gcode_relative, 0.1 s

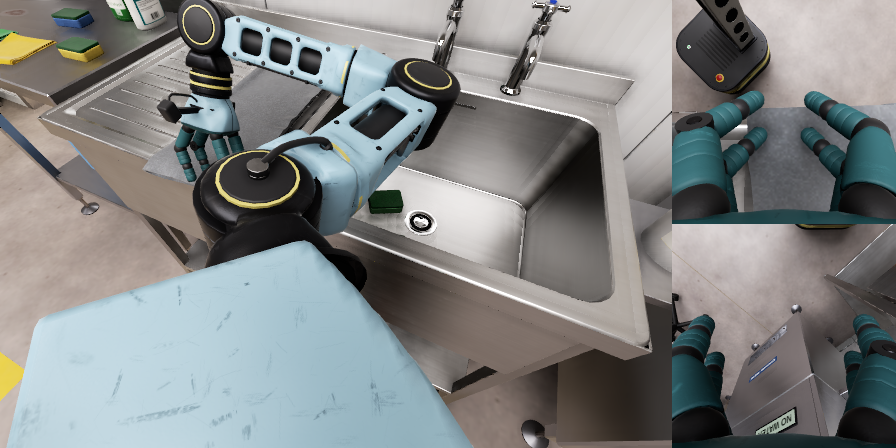R 418 -242 1033, 0 0 -100, 0 100 0, 112, tips 19 -66 131, 19 66 131, -19 66 131, -19 -66 131. L 1 501 931, -33 -33 -88, -71 71 0, 33, tips 19 24 131, 19 -24 131, -19 -24 131, -19 24 131. Camera 78 70 1301, 20 56 -80, 94 -34 0

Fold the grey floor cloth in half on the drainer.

T2 G91 G1 X0.0 Y0.0 Z-3.2 A0.0 B0.0 C0.0 S32.8
